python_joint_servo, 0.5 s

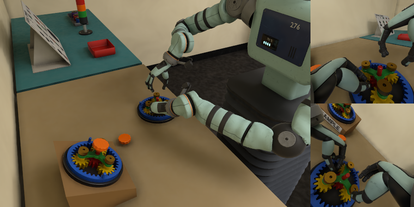R joints 22 58 -34 134 60 -107 102, 395 -247 87, 0 0 -100, 99 -16 0, 35, tips 12 16 104, 18 63 105, 3 64 105. L joints 48 10 -58 79 57 -44 65, 428 -178 37, -30 -62 -73, -90 43 0, 0, tips 13 -30 105, 13 -48 106, 5 -36 62. Torso joints 331. Base. Camera 765 490 620, -35 -72 -60, -90 44 0
right.servo_j([0.390, 1.008, -0.585, 2.336, 1.045, -1.876, 1.779])
right.gripper.move(0.035)
right.move_thumb(0.012, 0.016, 0.104)
right.move_index(0.018, 0.063, 0.105)
right.move_middle(0.003, 0.064, 0.105)
left.servo_j([0.831, 0.175, -1.015, 1.382, 1.001, -0.774, 1.140])
left.gripper.move(0.000)
left.move_thumb(0.013, -0.030, 0.105)
left.move_index(0.013, -0.048, 0.106)
left.move_middle(0.005, -0.036, 0.062)
torso.move(0.331)
base.move(0.000, 0.000, 0.000)

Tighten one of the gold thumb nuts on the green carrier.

right.move_thumb(0.013, 0.016, 0.104)
right.move_index(0.019, 0.062, 0.105)
left.servo_j([0.820, 0.172, -1.023, 1.365, 0.997, -0.750, 1.117])
left.move_index(0.013, -0.049, 0.105)
left.move_middle(0.006, -0.037, 0.063)
